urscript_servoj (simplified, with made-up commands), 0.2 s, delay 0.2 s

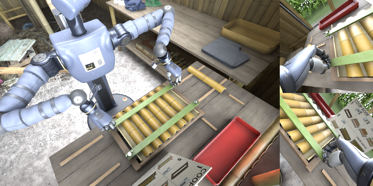R joints 88 48 -91 131 54 -70 64, 449 -94 867, 0 0 -100, 90 43 0, 8, tips 15 35 124, 24 60 125, 6 57 124, -10 40 58, -21 40 53. L joints -18 98 11 138 52 -72 84, 416 358 868, 0 0 -100, -92 -40 0, 7, tips 15 -36 124, 24 -58 126, 6 -59 126, -10 -40 59, -21 -40 54. Torso joints 580. Base. Camera 840 -104 1552, -55 29 -79, 54 84 -7
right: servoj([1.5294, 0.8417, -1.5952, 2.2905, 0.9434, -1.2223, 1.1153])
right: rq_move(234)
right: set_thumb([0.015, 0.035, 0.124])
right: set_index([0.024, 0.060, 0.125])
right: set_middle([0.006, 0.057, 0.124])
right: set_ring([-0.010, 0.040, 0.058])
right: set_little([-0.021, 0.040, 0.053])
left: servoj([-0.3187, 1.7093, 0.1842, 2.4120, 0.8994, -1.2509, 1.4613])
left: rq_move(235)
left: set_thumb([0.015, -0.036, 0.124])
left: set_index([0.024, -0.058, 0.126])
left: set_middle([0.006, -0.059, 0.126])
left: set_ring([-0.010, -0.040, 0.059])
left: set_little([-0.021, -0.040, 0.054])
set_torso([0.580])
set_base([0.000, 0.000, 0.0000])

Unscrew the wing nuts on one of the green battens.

right: servoj([1.5398, 0.9076, -1.5990, 2.2060, 1.1909, -0.9773, 0.5726])
right: rq_move(255)
right: set_thumb([0.016, 0.052, 0.118])
right: set_index([0.022, 0.050, 0.122])
right: set_middle([0.006, 0.051, 0.121])
right: set_ring([-0.011, 0.042, 0.056])
right: set_little([-0.021, 0.042, 0.052])
left: servoj([-0.5874, 1.9971, 0.3712, 2.3929, 0.9947, -1.3731, 2.0175])
left: rq_move(255)
left: set_thumb([0.018, -0.062, 0.112])
left: set_index([0.021, -0.043, 0.120])
left: set_middle([0.005, -0.044, 0.118])
left: set_ring([-0.010, -0.041, 0.057])
left: set_little([-0.021, -0.041, 0.051])
